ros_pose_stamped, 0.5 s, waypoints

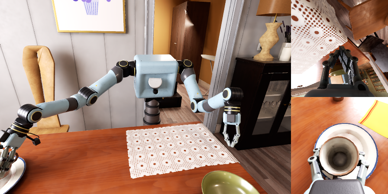R 696 -752 64, 58 -47 -66, -63 -78 1, 76. L 707 211 67, 43 -13 -89, 66 72 21, 0. Camera 1190 -276 527, -91 16 -38, 17 99 2
right_pose: {position: {x: 0.6955, y: -0.7518, z: 0.0637}, orientation: {x: 0.860, y: -0.304, z: 0.385, w: 0.139}}
right_gripper: {position: 0.0762}
left_pose: {position: {x: 0.7070, y: 0.2106, z: 0.0665}, orientation: {x: 0.374, y: 0.898, z: 0.023, w: 0.230}}
left_gripper: {position: 0.0000}

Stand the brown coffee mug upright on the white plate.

right_pose: {position: {x: 0.6961, y: -0.7609, z: 0.0608}, orientation: {x: 0.860, y: -0.303, z: 0.385, w: 0.141}}
right_gripper: {position: 0.0444}
left_pose: {position: {x: 0.7069, y: 0.2111, z: 0.0665}, orientation: {x: 0.374, y: 0.898, z: 0.022, w: 0.230}}
